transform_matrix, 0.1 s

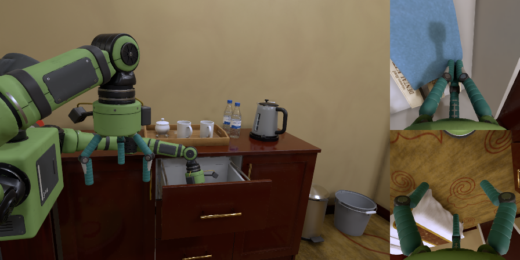R 349 -281 439, 0 0 -100, 0 100 0, 102. L 651 200 53, 16 -34 -93, 39 -84 37, 6. Camera 384 -742 659, 23 94 -26, 97 -22 5
right matrix: -1.000 -0.001 0.001 0.349 -0.001 1.000 0.001 -0.281 -0.001 0.001 -1.000 0.439; gripper: 0.102
left matrix: 0.905 0.394 0.162 0.651 0.426 -0.840 -0.336 0.200 0.003 0.373 -0.928 0.053; gripper: 0.006

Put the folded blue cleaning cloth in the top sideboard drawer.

right matrix: -1.000 -0.001 0.001 0.348 -0.001 1.000 0.001 -0.281 -0.001 0.001 -1.000 0.439
left matrix: 0.912 0.380 0.156 0.649 0.411 -0.846 -0.339 0.205 0.003 0.373 -0.928 0.054; gripper: 0.004
